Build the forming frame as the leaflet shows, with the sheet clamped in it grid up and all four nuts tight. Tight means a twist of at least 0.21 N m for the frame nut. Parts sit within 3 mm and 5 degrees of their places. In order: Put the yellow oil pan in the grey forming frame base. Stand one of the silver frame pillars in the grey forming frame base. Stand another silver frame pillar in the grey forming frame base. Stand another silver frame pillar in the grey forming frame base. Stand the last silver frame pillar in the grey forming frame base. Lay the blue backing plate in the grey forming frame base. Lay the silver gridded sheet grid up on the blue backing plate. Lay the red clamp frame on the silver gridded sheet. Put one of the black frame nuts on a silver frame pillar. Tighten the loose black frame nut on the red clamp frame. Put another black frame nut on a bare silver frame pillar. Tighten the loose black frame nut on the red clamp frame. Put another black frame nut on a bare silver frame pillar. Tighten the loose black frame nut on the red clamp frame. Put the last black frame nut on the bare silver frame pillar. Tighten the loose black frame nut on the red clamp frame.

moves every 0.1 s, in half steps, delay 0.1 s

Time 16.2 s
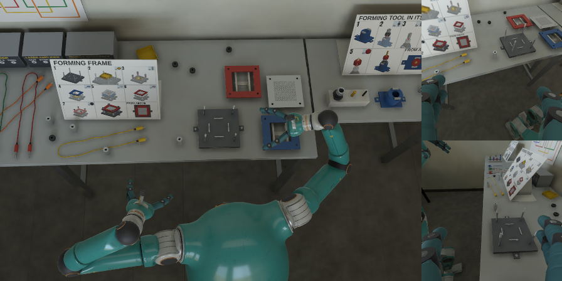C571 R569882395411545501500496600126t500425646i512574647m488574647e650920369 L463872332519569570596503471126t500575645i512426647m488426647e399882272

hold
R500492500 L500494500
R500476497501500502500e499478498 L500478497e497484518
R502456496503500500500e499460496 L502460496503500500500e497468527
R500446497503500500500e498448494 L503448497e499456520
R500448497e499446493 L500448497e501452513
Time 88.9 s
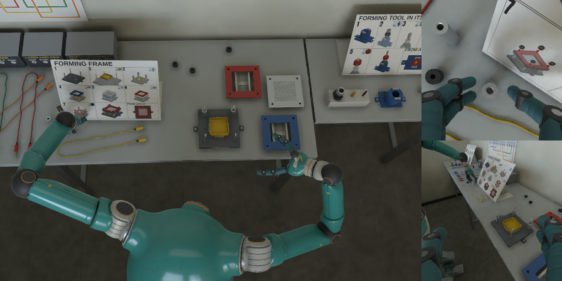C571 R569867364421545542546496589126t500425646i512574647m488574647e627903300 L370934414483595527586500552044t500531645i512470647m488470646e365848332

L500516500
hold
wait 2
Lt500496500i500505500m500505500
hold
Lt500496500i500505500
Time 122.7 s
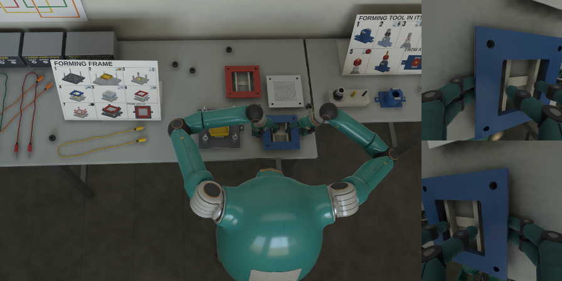C571 R611940413463593498593537503040t500471646i512528647m488528647e692904372 L581941413537593502593463504040t500529645i512472647m488472646e487896397

R497494500 L503496500
R497488500 L503488500
R499482498 L503482500
R500478500 L500478500
R500478500i500497499m500497499 L499480498m500502500
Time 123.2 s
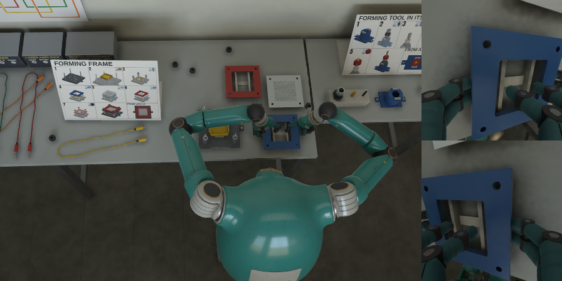C571 R610938413463593498593537503041t500471646i512530647m488530647e691903373 L582939414537593502593463504041t500529645i512471647m488471647e488895398

L500486500
R500496500 L500494500i500502500
Lm500503500
Ri500497500
R499498498m500497500 L500498500m500503499
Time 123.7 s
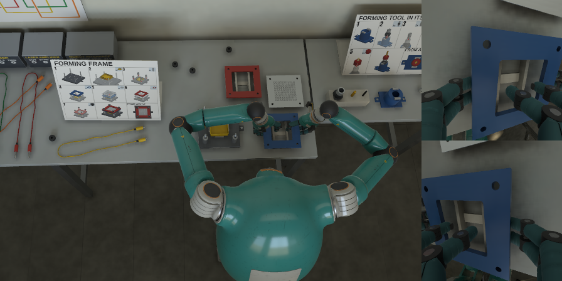C571 R610935413463593498593537503040t500471646i512529646m488529647e691902374 L581936414537593502593463504041t500529645i512471647m488471647e488894398

R499486498 L500486500i500503499m500503499
R497470500 L497470500
R487450501m500497499 L487450501m500503499
R474434501 L474434501m500503499
R463426503i500498499 L464426502
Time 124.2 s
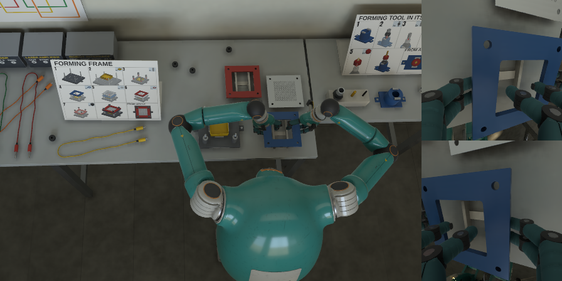C571 R609929413463593498593537503040t500471646i512528647m488528647e690899376 L580930414537593502593463504040t500529645i512472646m488472647e487890399

R456428504 L456428504i500502500
R441440506 L443440504
R427456505 L429456506
R417474506 L417476506498502501500
R415490505 L413492507m500502500
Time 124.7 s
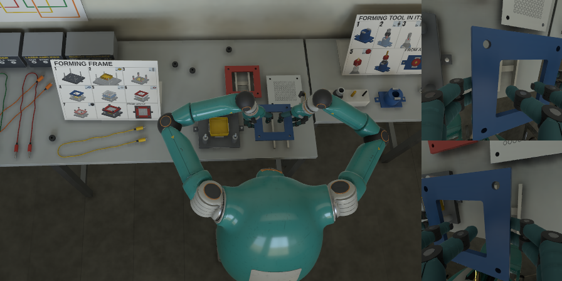C571 R595912414463593498593537503039t500471646i512528646m488527646e678892390 L566912415537593502593463505039t500529645i512472647m488472646e476881396

R413498507m500499500e423504543 L413498507
R413498507 L413500507
R413498507 L413500507m500502500
R412496505 L413498507
R412500505 L413500507
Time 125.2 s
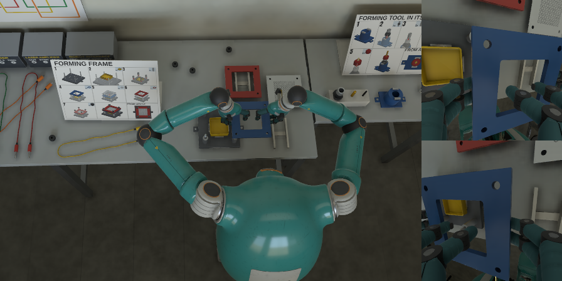C571 R571911416463593498593537503039t500471646i512528646m488528646e657891402 L542911416537593502593463504039t500529645i512472647m488472647e458879383

R413500507i500498500 L414500508
R416500507 L416500507
R419500504 L420502506i500501500e461478446
R437510504i500498500 L439512506
R460522503 L460524503
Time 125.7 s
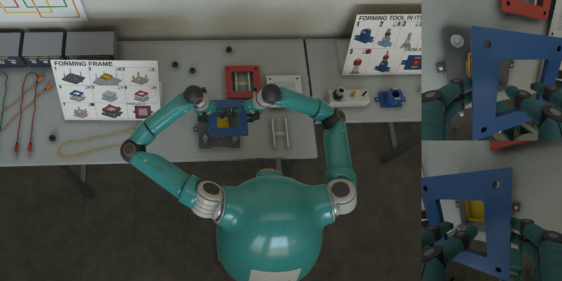C571 R548911418463593498593537503040t500471646i512528647m488528647e636888406 L519911418537593502593463504040t500529645i512472647m488472647e445875368

R481524503 L481524503
R496518501 L496518501
R500510500 L500510500
Li500502499
hold
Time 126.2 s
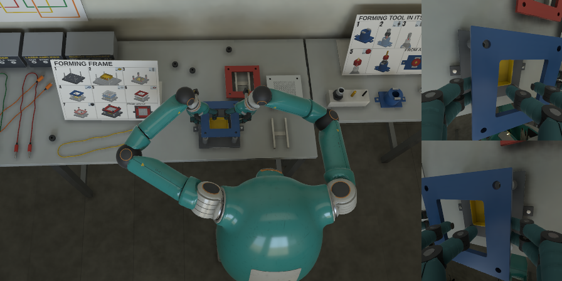C571 R542916419463593499593537503040t500471646i512528647m488528647e632890406 L513916418537593501593463504040t500529645i512472647m488472647e442876364

hold
R502506499501498502500 L502506499503498500500
R502512499503498500500 L503512497i500501500
R502512499 L503512497
R500510500 L502510499
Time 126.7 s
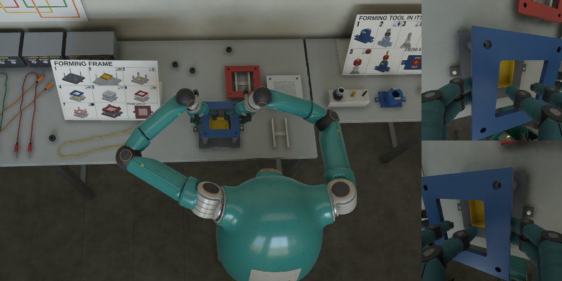C571 R542918418463593499593537504040t500471646i512528647m488528647e632891406 L513918418537593503593463504039t500529645i512472646m488472647e442876363

R500512500 L500512500
R500512500m500499500 L500512500
R499514498i500498499 L500514500500498500500
R499514498 L502514499
R500508500 L502508499
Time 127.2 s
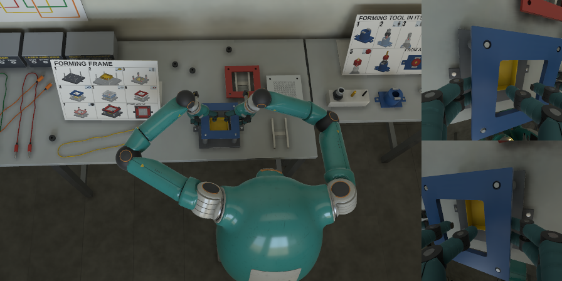C571 R542921418463593499593537504040t500471646i512528647m488528647e633893405 L513921418537593503593463505040t500529645i512472647m488472647e442878362

L500502500
Rm500498500
hold
R500502500 L500500500m500502499
R500514500 L500512500
R500526500i500498500 L500526500i500501500
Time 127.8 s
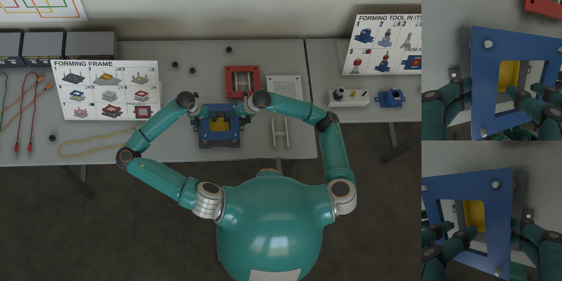C571 R542922418463593499593537504040t500471646i512528646m488528647e633893405 L513923418537593503593463505040t500529645i512472646m488472647e442878362

R499526498 L502528499
R500520500 L500520500
R506514500m500498499 L493512501
R514508501 L487506501500502500500
R517504501m500500499 L484502500m500500501
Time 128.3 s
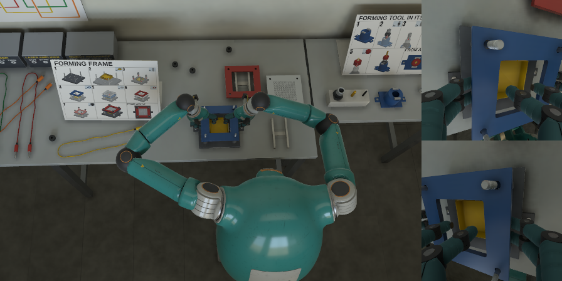C571 R543928418463593499593537504039t500471646i512528647m488527647e634897404 L513929418536593503593463505039t500529645i512472647m488473646e442880362

R517498501497502500500i500501500m500501500 L484498500i500499500m500499501
R521480500e514498498 L476480500
R527460500m500501501 L472460498m500499500
R524436500 L477438498
R516426500 L486428499
